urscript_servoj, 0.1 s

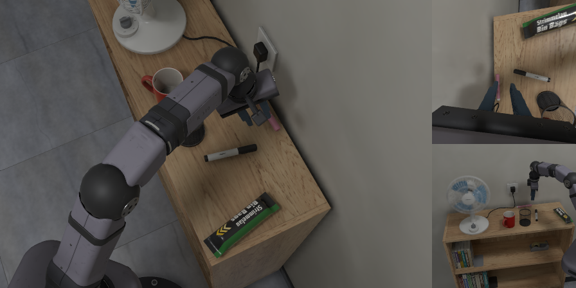R joints 19 30 70 -9 66 -54, 566 -218 1205, 18 -21 -96, -58 77 -28, 34. Torso joints 930. Camera 80 -293 2202, 36 13 -92, 33 -94 0
servoj([0.3380, 0.5265, 1.2154, -0.1507, 1.1575, -0.9395])
rq_move(188)
set_torso([0.930])

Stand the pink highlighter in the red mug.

servoj([0.3556, 0.5865, 1.2385, -0.1603, 1.0160, -1.0341])
